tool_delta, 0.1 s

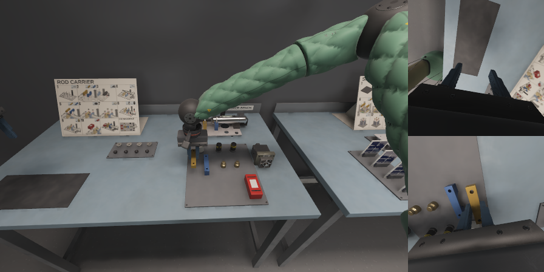R -42 474 468, 0 100 0, -100 0 -4, 19. L -633 323 378, 0 100 0, -6 0 100, 62. Base. Head 0 38. Camera 538, 0 62 79, 100 0 0

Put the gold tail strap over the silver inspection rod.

R470495470500500500481 L500499500 B500500500
